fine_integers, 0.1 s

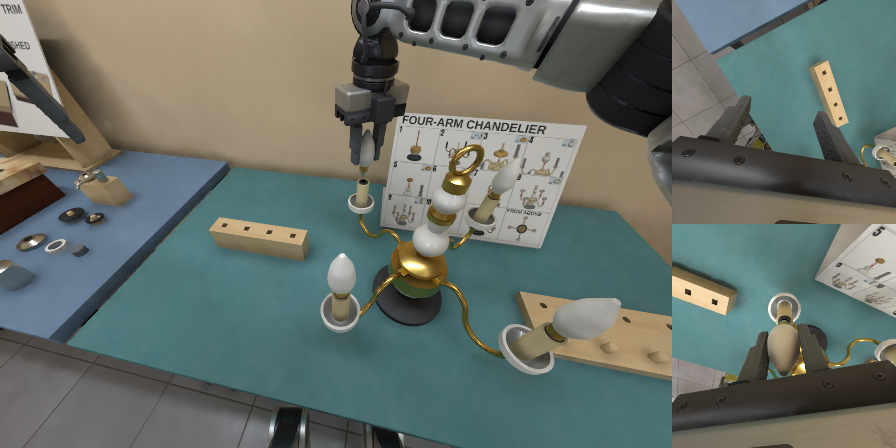R 522 -58 255, 0 1 -100, 41 -91 -1, 33. L 365 353 357, 20 8 -98, 64 -77 7, 76. Base. Head 0 46. Camera 121 0 477, 70 0 -72, 0 -100 0
52227,-5772,25520,-30658,-6603,-4,3304,36517,35286,35665,-29270,-10646,-3462,7582,0,0,0,-14,7998

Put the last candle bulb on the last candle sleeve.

52015,-5820,25263,-30698,-6613,10,0,36516,35286,35668,-29269,-10646,-3463,7582,6,-2,2,7,7969
